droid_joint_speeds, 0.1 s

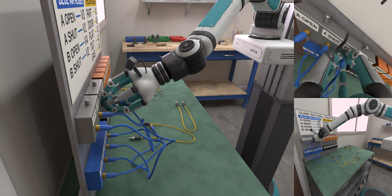R joints -47 66 58 94 -34 36, 747 541 275, 87 11 -49, -3 -96 -27, 7, tips 0 -9 145, 12 -3 145, 7 11 145, -8 11 146, -11 -2 146. Torso joints 850. Base. Camera 638 1000 520, 0 -90 -45, -100 -1 1

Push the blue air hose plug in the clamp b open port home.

[-0.03, -0.08, 0.11, -0.02, -0.02, 0.05, 0.86, 0.000, 0.000, 0.000, 0.000, 0.000, 0.000, 0.000, 0.000, 0.000, 0.000, 0.000, 0.000, 0.000, 0.000, 0.000, 0.000, 0.000, 0.000, 0.00]
